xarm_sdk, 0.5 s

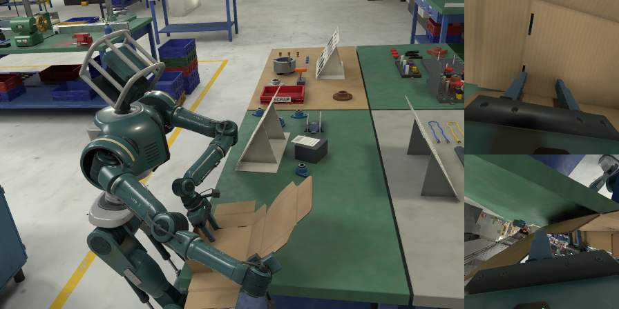R 550 -328 89, -8 88 -47, -81 -33 -48, 0. L 336 -118 22, 41 3 -91, 5 -100 -1, 58. Base. Camera 748 -1329 986, -23 86 -46, 97 21 -8
right.set_servo_cartesian([550.4, -327.6, 89.1, -134.5, 47.5, -30.9])
right.set_gripper_position(0)
left.set_servo_cartesian([336.5, -118.5, 21.6, -179.3, -24.2, 2.5])
left.set_gripper_position(452)
base.move(0.0, 0.0, 0.0)

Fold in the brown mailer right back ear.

right.set_servo_cartesian([523.4, -322.8, 122.4, -136.0, 46.1, -29.7])
right.set_gripper_position(5)
left.set_servo_cartesian([337.1, -118.1, 11.8, -178.0, -23.8, 1.9])
left.set_gripper_position(460)
base.move(0.0, 0.1, 0.0)
